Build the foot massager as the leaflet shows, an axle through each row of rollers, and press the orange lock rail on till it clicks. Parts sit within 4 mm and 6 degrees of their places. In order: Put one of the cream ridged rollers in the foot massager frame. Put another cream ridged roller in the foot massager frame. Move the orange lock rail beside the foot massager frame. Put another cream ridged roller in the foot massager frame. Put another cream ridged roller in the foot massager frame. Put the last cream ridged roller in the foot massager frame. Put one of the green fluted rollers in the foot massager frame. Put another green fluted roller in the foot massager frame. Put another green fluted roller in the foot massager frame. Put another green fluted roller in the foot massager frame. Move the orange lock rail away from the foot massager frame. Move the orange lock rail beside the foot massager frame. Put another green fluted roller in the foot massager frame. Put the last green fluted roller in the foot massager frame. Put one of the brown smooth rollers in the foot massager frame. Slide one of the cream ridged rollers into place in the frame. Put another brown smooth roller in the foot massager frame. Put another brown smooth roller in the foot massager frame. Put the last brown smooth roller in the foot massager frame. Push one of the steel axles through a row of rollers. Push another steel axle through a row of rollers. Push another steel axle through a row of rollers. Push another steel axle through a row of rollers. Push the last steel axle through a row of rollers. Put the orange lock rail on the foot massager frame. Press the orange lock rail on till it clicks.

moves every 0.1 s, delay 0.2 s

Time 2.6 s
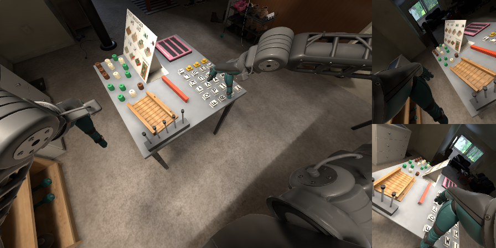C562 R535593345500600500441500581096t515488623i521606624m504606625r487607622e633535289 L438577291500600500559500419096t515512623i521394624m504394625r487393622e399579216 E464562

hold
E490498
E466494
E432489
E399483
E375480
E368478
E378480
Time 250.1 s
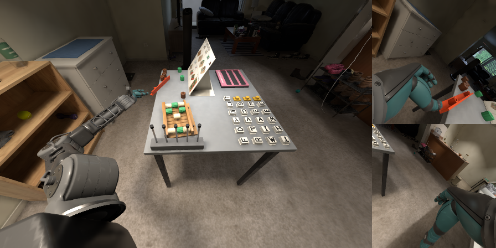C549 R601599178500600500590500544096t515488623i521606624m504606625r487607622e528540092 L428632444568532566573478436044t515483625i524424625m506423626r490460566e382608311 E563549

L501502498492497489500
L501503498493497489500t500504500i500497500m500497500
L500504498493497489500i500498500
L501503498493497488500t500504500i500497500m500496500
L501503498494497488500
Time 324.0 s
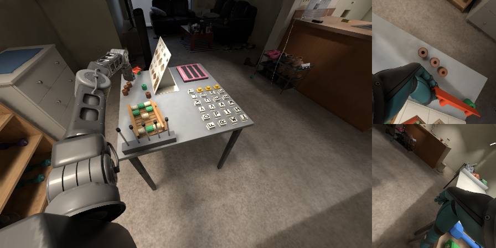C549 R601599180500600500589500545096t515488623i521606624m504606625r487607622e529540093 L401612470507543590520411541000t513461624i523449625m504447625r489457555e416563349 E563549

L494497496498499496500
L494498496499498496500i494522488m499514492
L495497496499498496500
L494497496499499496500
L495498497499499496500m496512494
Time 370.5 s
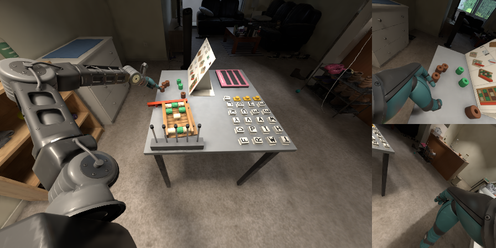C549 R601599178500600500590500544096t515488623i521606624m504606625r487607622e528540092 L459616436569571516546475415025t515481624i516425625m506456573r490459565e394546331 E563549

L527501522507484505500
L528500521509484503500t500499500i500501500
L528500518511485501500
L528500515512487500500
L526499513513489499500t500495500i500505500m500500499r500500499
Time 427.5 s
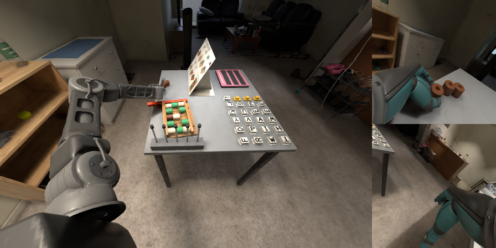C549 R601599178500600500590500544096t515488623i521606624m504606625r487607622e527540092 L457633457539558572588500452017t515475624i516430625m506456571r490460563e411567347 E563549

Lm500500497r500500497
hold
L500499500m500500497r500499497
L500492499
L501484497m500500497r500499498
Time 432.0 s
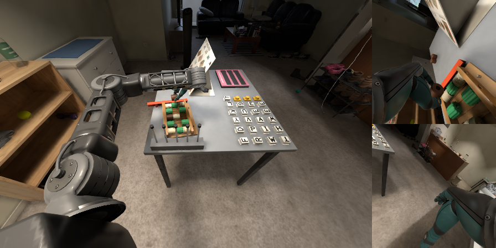C549 R601598178500600500590500544096t515488623i521606624m504606625r487607622e527539092 L487611399445583494518504402018t515475624i515430625m506455563r490457556e430568353 E563549

L500520489
L500513492
L500506496
hold
L500500500
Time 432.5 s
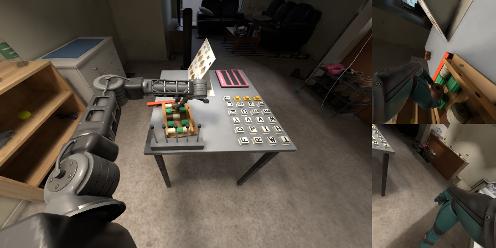C549 R601599178500600500590500544096t515488623i521606624m504606625r487607622e528539092 L488621393443582493517503401018t515475624i515430625m506455563r490457556e431569353 E563549

hold
L500501500
L500502499
L500503499
L500505499
L500505500
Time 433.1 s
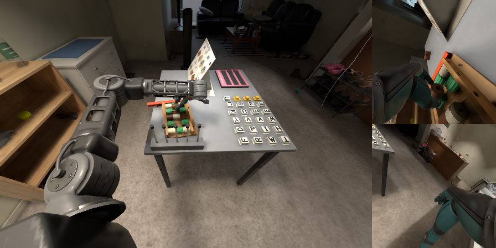C549 R601599178500600500590500544096t515488623i521606624m504606625r487607622e527539092 L488621393443582492517503401018t515475624i515430625m506455563r490457556e431569353 E563549

L500505500
L500505500
L500506501
L500505501
L500505500
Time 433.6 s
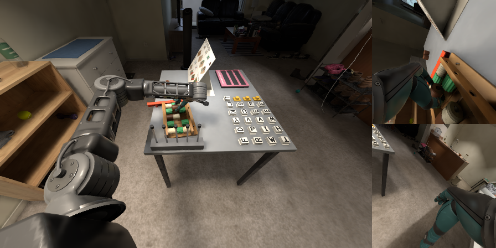C549 R601599178500600500590500544096t515488623i521606624m504606625r487607622e527539092 L488624393443582492517503401018t515475624i515430625m506455563r490457556e431570353 E563549

L500505500
L500505500
L500505500
L500505500
L500505500
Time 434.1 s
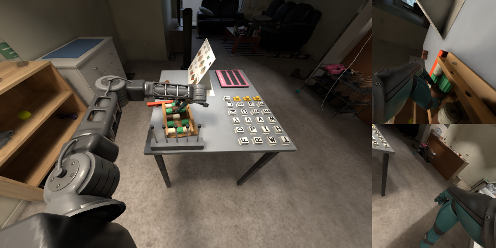C549 R601599178500600500590500544096t515488623i521606624m504606625r487607622e527539092 L488627393443582492517503401018t515475624i515430625m506455563r490457556e432570353 E563549

L500504500
L500504500
L500503500
L500503500
L500503500
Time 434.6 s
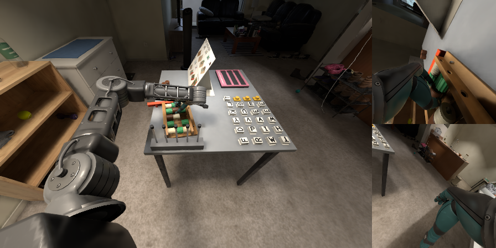C549 R601599178500600500590500544096t515488623i521606624m504606625r487607622e527539092 L488629393443582492517503401018t515475624i515430625m506455563r490457556e432570354 E563549

L500503500
L500503500
hold
L500501499
hold
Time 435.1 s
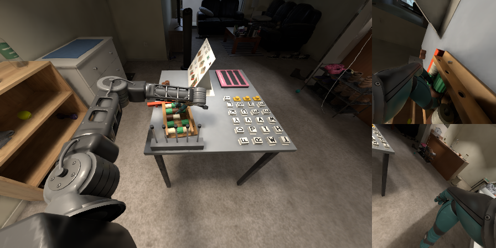C549 R601599178500600500590500544096t515488623i521606624m504606625r487607622e527539092 L488630393443582492517503401017t515475624i515430625m506455563r490457556e432571354 E563549

hold
Lt501490498i501511498
Lt500496499i500504499
Lt500501500i500499500
Lt500502500i500499500
hold
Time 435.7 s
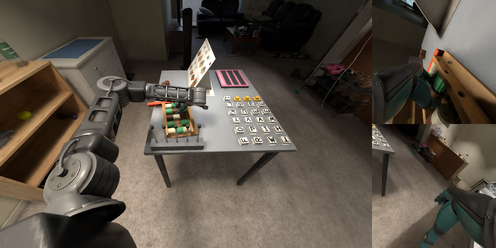C549 R601599178500600500590500544096t515488623i521606624m504606625r487607622e527539092 L488630393443582492517502401018t515475624i515429625m506455563r490457556e432571354 E563549

hold
hold
L501495500t501501500
L502487500
L504478501t501501500
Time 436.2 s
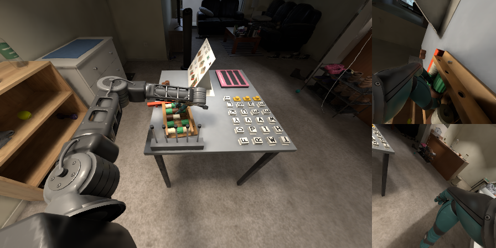C549 R601599178500600500590500544096t515488623i521606624m504606625r487607622e527539092 L488630393443582492517502401020t514476624i515427625m506455563r490457556e432571354 E563549

L504473503501500499500t500502500i500501500m500501503r500501503
L502470508502499497500m500501507r500503506
L498471513504497493500t500502500i500499500m500501508r500503507
L492480517507495489500m500500506r500502506
L488489519509494487500t500502500m500500502r500500504
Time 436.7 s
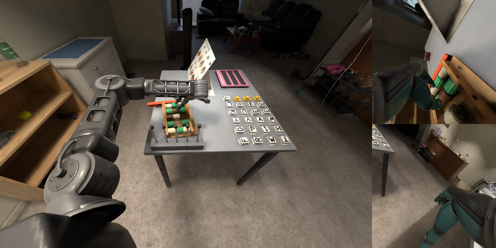C549 R601599178500600500590500544096t515488623i521606624m504606625r487607622e527539092 L489620394444583493517503402021t515478624i515428625m506456566r490458558e432569353 E563549

L486495520509494486500t500501500i500499500m500500502r500500503
L486496521509494485500t500501500i500499500m500500502
L486496521510494484500t500501500
L487497521510494484500i500499500m500500502
L487497521510494485500t500501500
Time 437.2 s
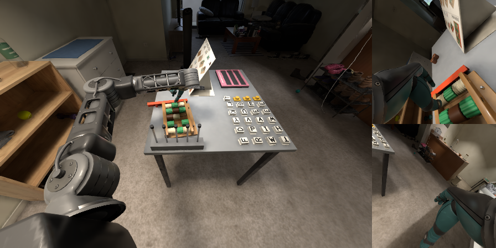C549 R601599178500600500590500544096t515488623i521606624m504606625r487607622e527539092 L485614404465594501529511405023t515480624i515426625m506457572r490460565e422570351 E563549

L488497521509494485500t500502500i500499500e482510492
L487497520510494485500t500501500e482510492
Re500502499 L486498520510493485500t500502500i500499500e482511491
L487497519510493485500t500501500
L488498519509494484500i500499500
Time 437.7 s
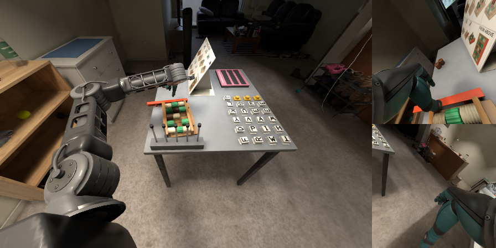C549 R602595177500600500589500546096t515488623i521606624m504606625r487607622e531537089 L475609413493599516546517413025t515481624i515425625m506457574r490460566e408572341 E563549

L487499519509494485500
L486499520510494485500t500501500i500499500
L486500521510494485500
L485502523509494485500i500499500
L484506526509493485500
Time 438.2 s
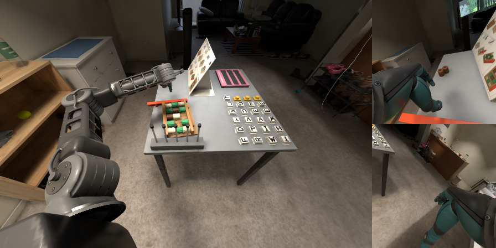C549 R600598178500600500590500544096t515488623i521606624m504606625r487607622e527540092 L474610427515594530557517420027t515482624i515424625m506457574r490460566e404578343 E563549

L483509529510493484500
L482512533510494485500e496508496
L482514536510494485500
L482516538510494485500
L481517538509494485500
